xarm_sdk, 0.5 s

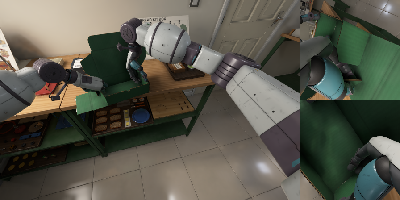R 773 -95 913, -45 -39 -80, 69 41 -59, 67, tips 22 13 153, 29 98 155, 6 103 154. L 777 154 874, 53 1 -85, 6 100 5, 0, tips 16 -47 153, 29 -61 151, 7 -68 154. Base. Camera 230 -19 1320, 67 -16 -73, -23 -97 0
right.set_servo_cartesian([773.3, -94.5, 913.4, -143.6, 4.7, 124.1])
right.set_gripper_position(480)
right.move_thumb(22.3, 13.0, 153.2)
right.move_index(29.4, 98.2, 154.7)
right.move_middle(6.0, 102.8, 154.5)
left.set_servo_cartesian([776.7, 154.3, 874.2, 176.4, 31.5, 174.5])
left.set_gripper_position(0)
left.move_thumb(16.2, -46.8, 152.6)
left.move_index(29.3, -61.2, 151.2)
left.move_middle(6.6, -67.6, 154.2)
base.move(0.0, 0.0, 0.0)

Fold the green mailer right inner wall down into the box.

right.set_servo_cartesian([780.3, -63.4, 903.3, -153.5, 3.6, 115.7])
right.set_gripper_position(536)
right.move_thumb(21.3, 10.2, 153.2)
right.move_index(29.4, 105.5, 155.0)
right.move_middle(5.7, 105.9, 154.5)
left.set_servo_cartesian([778.0, 156.2, 858.3, 175.9, 30.9, 174.2])
left.move_thumb(24.0, -73.6, 142.3)
left.move_index(29.1, -52.5, 147.6)
left.move_middle(6.8, -59.4, 150.5)
base.move(0.0, 0.1, 0.0)
